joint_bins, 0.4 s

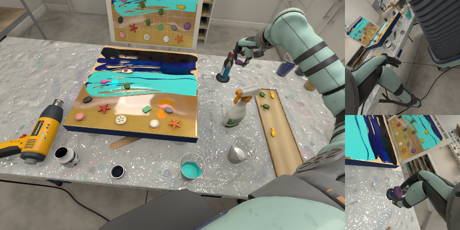R joints 13 69 10 99 87 -86 27, 479 -501 214, 0 -11 -99, 100 8 0, 19, tips 12 17 105, 12 60 105, 6 36 57. L joints -21 68 21 90 139 -99 -53, 270 517 101, -7 -3 -100, -41 91 0, 81, tips 13 16 100, 18 -95 101, 3 -95 102. Torso joints 256. Base. Head -25 50. Camera 117 -32 611, 49 -27 -83, -42 -91 5

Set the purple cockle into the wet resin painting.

138 125 115 144 117 119 157 11 129 128 128 128 129 128 128 128 128 127 128 129 128 128 128 128 255 128 128 128 128 128 128 128 128 128 128 128 128 128 128 128
